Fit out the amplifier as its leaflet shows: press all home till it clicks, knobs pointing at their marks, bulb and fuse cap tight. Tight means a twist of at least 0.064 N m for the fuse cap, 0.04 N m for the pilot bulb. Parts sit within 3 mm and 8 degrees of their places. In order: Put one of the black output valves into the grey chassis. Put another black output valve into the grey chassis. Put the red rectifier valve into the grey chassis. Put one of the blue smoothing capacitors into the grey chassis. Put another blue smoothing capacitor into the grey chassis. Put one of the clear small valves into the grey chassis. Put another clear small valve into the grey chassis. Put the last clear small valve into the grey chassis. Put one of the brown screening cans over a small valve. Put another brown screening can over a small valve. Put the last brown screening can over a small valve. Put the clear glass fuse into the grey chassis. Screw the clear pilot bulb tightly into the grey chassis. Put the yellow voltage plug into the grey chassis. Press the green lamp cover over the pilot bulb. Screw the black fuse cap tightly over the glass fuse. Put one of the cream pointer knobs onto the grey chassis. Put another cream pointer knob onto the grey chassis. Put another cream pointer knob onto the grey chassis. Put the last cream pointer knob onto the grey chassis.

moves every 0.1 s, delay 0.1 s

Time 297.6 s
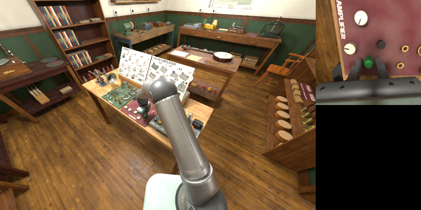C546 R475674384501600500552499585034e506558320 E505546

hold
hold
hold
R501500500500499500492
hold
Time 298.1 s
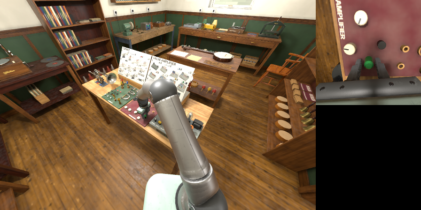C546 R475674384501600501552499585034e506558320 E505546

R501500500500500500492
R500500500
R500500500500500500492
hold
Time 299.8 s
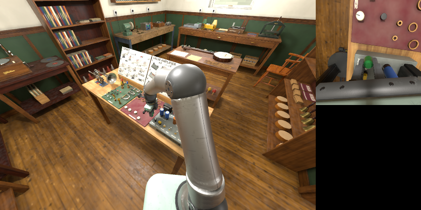C546 R492652371501600502538498593021e519539305 E505546

R532498474500492500500
R532501474499491500500
R530504478499492500500
R525506482500494499500
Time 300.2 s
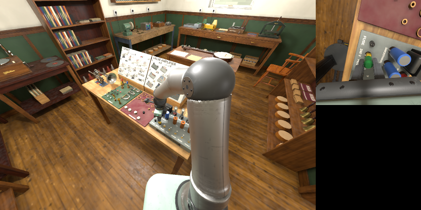C546 R506652360500600502525498597021e528532297 E505546

R518507487500496499500
R511507492500497500500
R505506497
R501504499
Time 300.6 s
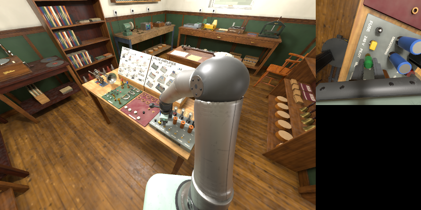C546 R513655355500600502519498598021e531530294 E505546

R500502500
R500501500
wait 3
R500501500
R500503500
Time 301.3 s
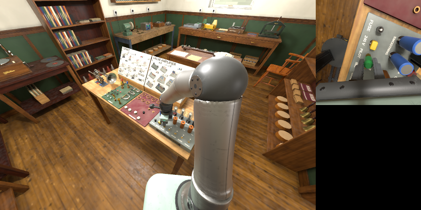C546 R513655354501600502519498598021e531530294 E505546

R500504500
R500505500
R501506500
R501505500
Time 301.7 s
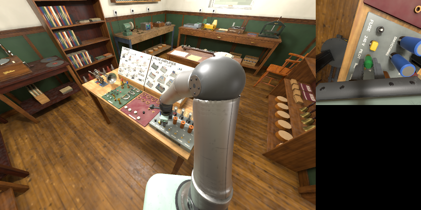C546 R513657354501600502519498598021e531531296 E505546

R500504500
R500503499
R500503499
hold
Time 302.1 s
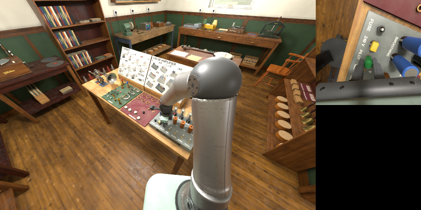C546 R513659354501600502519498598021e531531297 E505546

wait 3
R500500501
R500501501
R500503501
R500503501
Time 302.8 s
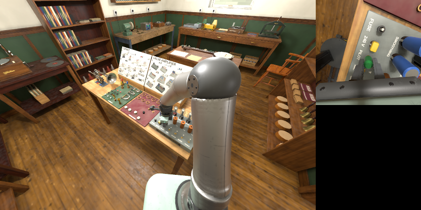C546 R513660354501600502519498598021e531532297 E505546

R501503500e495501502
R501504500e495502502
R500505500e498502503
R501505500
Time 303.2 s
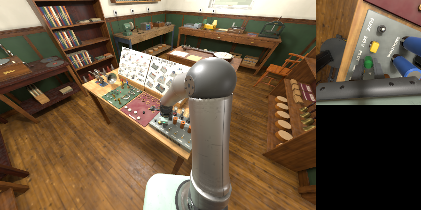C546 R514661355500600502519498598021e530532298 E505546

R501504500
R501505500
R501506500
hold
R501507501
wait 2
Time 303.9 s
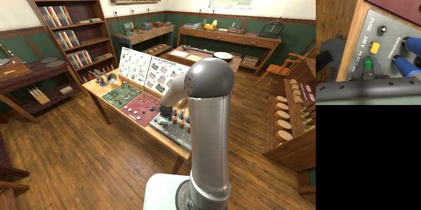C546 R513662355500600502519498598021e529533299 E505546

R501506501
hold
R501504501
R500503501500500499500
R500502501
hold
R500501501
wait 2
R500501501500500500509
hold
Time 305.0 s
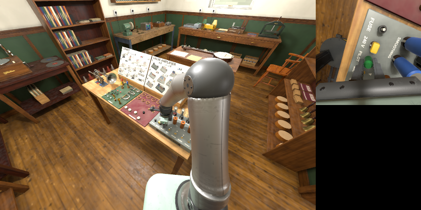C546 R513662355501600502519498598021e529533299 E505546

hold
R500501501500500500509
R500500501
hold
R500499501
R500498501
R500497501
hold
R500497501501500500509
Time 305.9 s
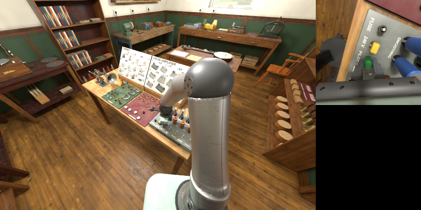C546 R513662354501600501519499598022e529533299 E505546

R500499500
hold
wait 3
R500500500500500500492
hold
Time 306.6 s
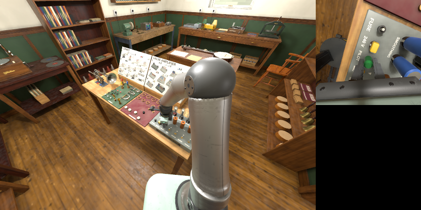C546 R513661355501600502519498598021e529532298 E505546

R500498500
R500497500
R500494500
R500491500
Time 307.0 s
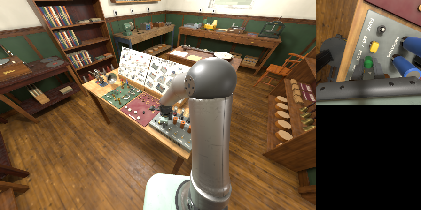C546 R513661355501600502519498598021e530532298 E505546

R500491500
R500492500
R500494501
R500496501
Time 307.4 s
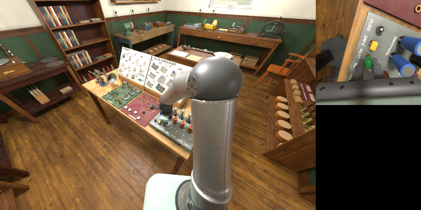C546 R513657355501600502519498598021e530531295 E505546

R500499500
R500501500
R499504500
R499506500
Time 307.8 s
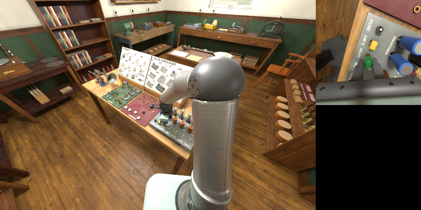C546 R513656355501600502519498598021e530530295 E505546

R500507500
R500507500
R500507500
R500506500
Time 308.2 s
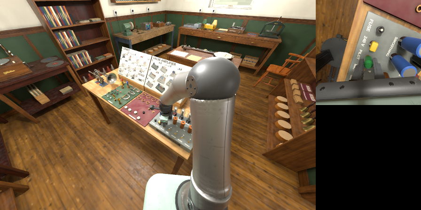C546 R513659355501600502519498598021e530532297 E505546

R500505500
R500505500
R500506500
hold
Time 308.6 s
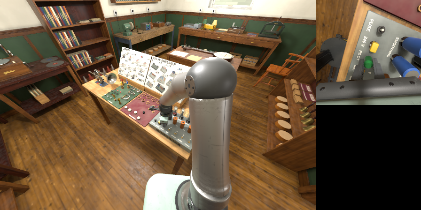C546 R513660355501600502519498598021e529532298 E505546

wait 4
R500501500
hold
R500502500
hold
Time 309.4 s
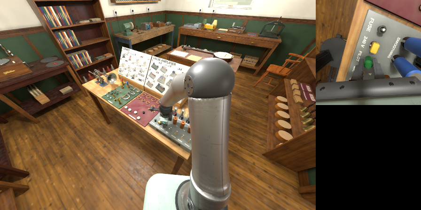C546 R513662355501600502519498598021e529533299 E505546

R500503500
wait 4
R500503500
R500504500
hold
R500506500
hold
R500508500
hold
R500509500
hold
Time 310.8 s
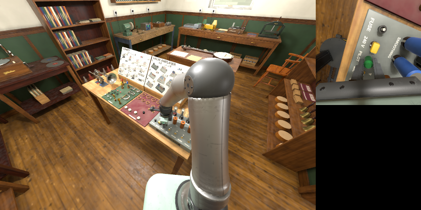C546 R513662355501600502519498598021e529533299 E505546

hold
R500509500
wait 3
R500508500
R500506500
R499505500
R499503500
R499502500
hold
R500501500
hold
hold
R500501500499500500509
hold
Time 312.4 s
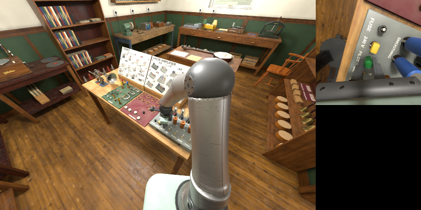C546 R513662355501600502519498598021e529533299 E505546

R500501500500500500509
R500500500500500500509
R500500500500500500509
R500499500
R500499500500500500509
R500498500
hold
R500498500500500500509
hold
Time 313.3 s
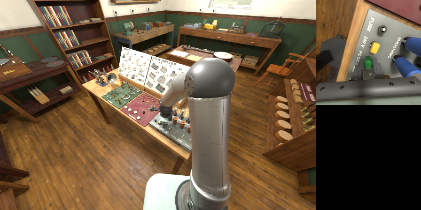C546 R513662354501600501519499598022e530533299 E505546

R500498500500500500509
hold
R500498500500500500509
R500499500500500500515
R500499500500500500509
R500500499500500500497
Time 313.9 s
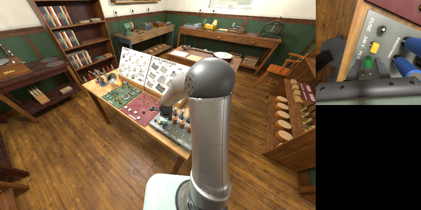C546 R513662355501600501519499598035e530533299 E505546

hold
R500500500500500500497
R500498500
R500495500
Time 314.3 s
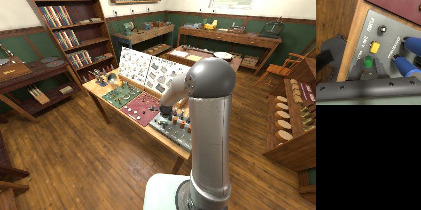C546 R513661354501600501519499598030e530533299 E505546

R499490501500499500500
R497486502500498500500
R492484506500495500500
R487485510500491500500
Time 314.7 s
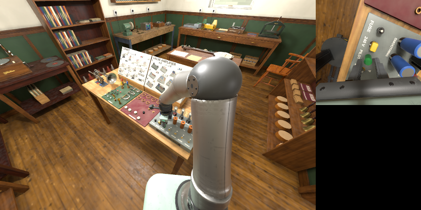C546 R512656355501600501517498599030e530531296 E505546

R481488515500488500500
R478492518500485500500
R477497521500483500500
R477500522500483500500
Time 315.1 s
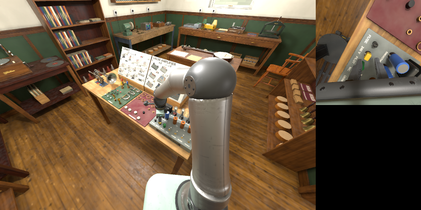C546 R504652362501600501497499600030e529532298 E505546

R478502522500483500500
R478503523500483500500
R479503523500483500500
R479504522500483500500
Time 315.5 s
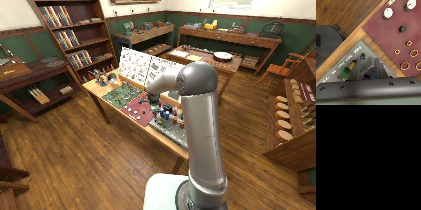C546 R494652372501600501471499596030e526538306 E505546

R478506522500483500500
R478508522500483500500
R478511523500483501500
R480512524500484501500
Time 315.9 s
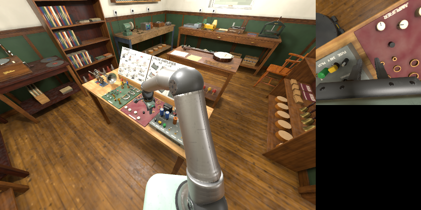C546 R484655382500600501446500584030e523546315 E505546

R480514524500484500500
R479515523501484500500
R481519520501487500500
R485522517500490500500
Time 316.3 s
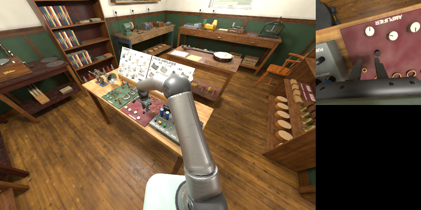C546 R475662392500600501428500569030e519557325 E505546

R490524511500493501500
R494523507501496501500e492516508
R497519503
R498515501
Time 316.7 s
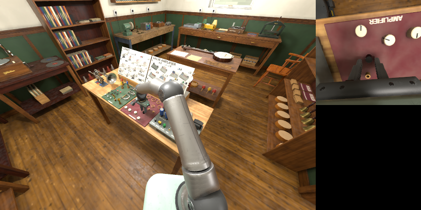C546 R471672396500600501422499562030e515567331 E505546

R500510500500500500500
R500506499
hold
R500501500
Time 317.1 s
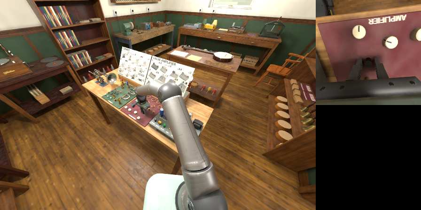C546 R471676396500600501421499562030e514570332 E505546

hold
hold
R500500500500500500497
R501500500
R501500500500500500497
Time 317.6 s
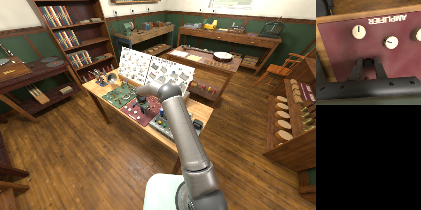C546 R471676396500600501421499562027e514570332 E505546

hold
R500499500500500500497
hold
R500500500500500500497
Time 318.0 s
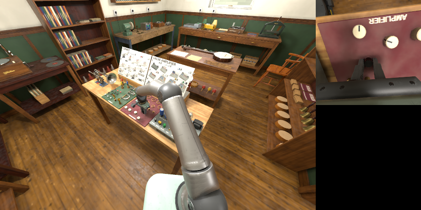C546 R471676396500600501421499562021e514570332 E505546

hold
R500501501500500500497
hold
R500500500500500500497
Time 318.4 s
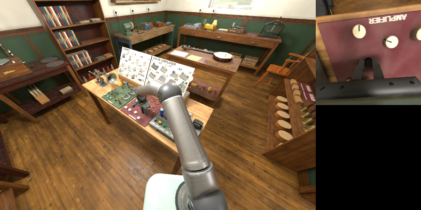C546 R471676397500600501421499562018e514570332 E505546

R500500500500500500497
R500501500500500500497
R500501500500500500497
hold
R500500500500500500497
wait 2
R500498500
R500495499
R501488498500497500500
R502482496500494500500
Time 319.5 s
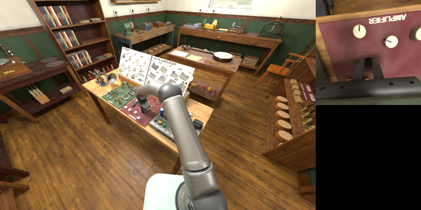C546 R471675396499600501421499562018e514569332 E505546

R505477493500491500500
R508474491500488500500
R511475489500486500500
R512479486500484500500
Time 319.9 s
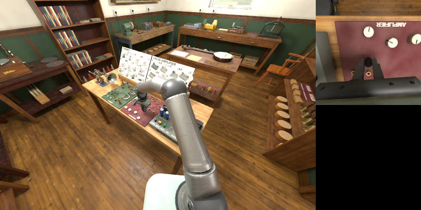C546 R473665394499600501414499551018e518562328 E505546

R513484485500483500500
R514487484500483500500
R514489483499483500500
R513489483499483499500
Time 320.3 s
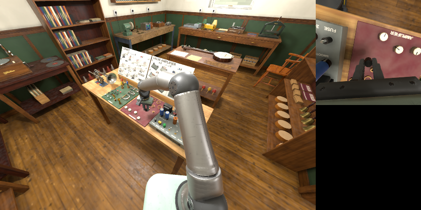C546 R479658387499600501404499527018e525553323 E505546

R513490483500484499500
R514492482500484500500
R515494483499483500500
R516496483499483500500
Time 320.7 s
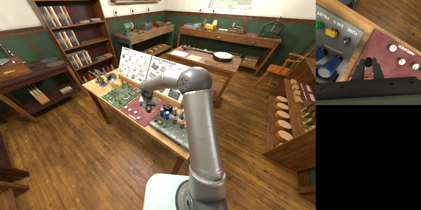C546 R485653379499600501400499502018e531546318 E505546

R516498482500484500500
R515500482500484500500
R514502484499486500500
R513503487500489500500
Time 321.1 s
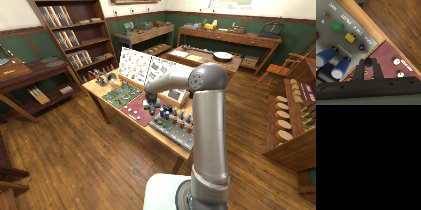C546 R492652371499600501403499476018e538541313 E505546

R509505489500492500500
R505506493499495500500
R503506497
R501504499500499500500
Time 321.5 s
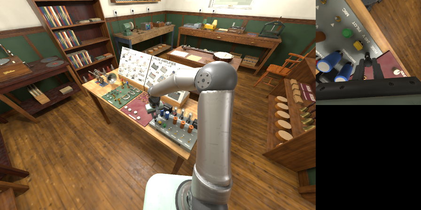C546 R497654367499600500407499464018e541540311 E505546

R500502500
hold
hold
hold
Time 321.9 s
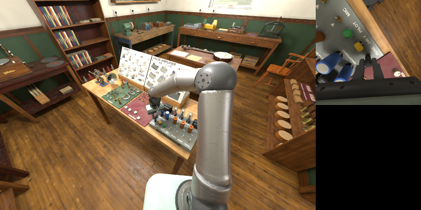C546 R497655367499600500407499463018e541540311 E505546

hold
R501501500
hold
R500502500
R500503500
R501504500500501500500
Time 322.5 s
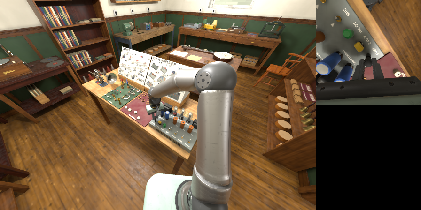C546 R497656367499600500407499463018e541540311 E505546

R501504500
R500504500
R500503500
R501503500
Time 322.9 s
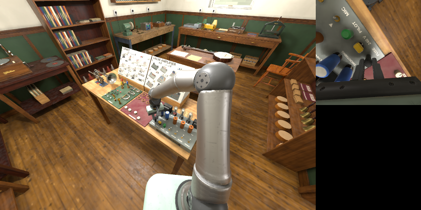C546 R497658367499600500407499464018e541541312 E505546

hold
hold
hold
R500501500
hold
hold
R500502500
hold
R500503500
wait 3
R500503500500509500500
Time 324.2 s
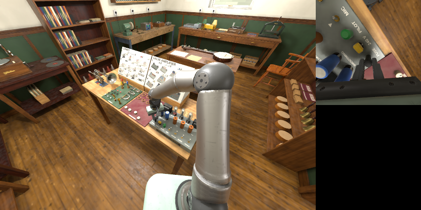C546 R497658367499600500407499464018e540541313 E505546

R500503500500519500500
R500504500500529500500
R500504500500538500500e485497495
R500504500500541500500e483497494
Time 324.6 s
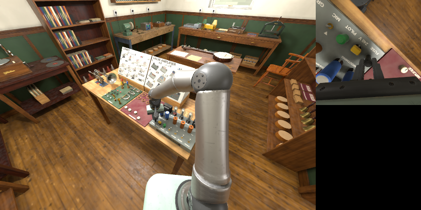C546 R497658367499600500401499489018e538540312 E505546

R500504499500542500500
R500504500500542500500
R500503500499542500500
R500503500499542500500
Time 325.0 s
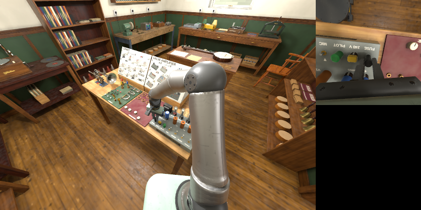C546 R497658367499600501413499550018e532539309 E505546

R500503500500543500500
R500503500500543500500
R500503500500542500500
R500503500500542500500
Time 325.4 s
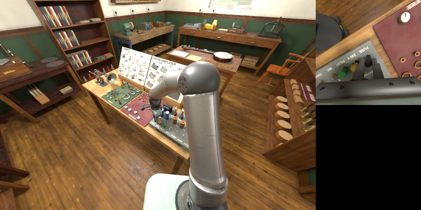C546 R497658367499600501461499592018e527538307 E505546

R500503500499542500500
R500503500499542500500
R500504500500542499500
R500504500500542499500
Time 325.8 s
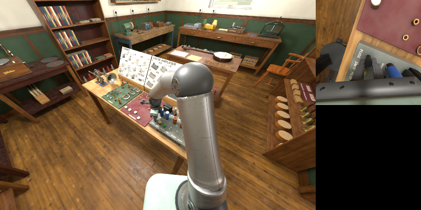C546 R497658367500600501523500597018e523538305 E505546

R500504500500542500500e484502496
R500503501500543500500
R500503501500543500500
R500503501500542500500
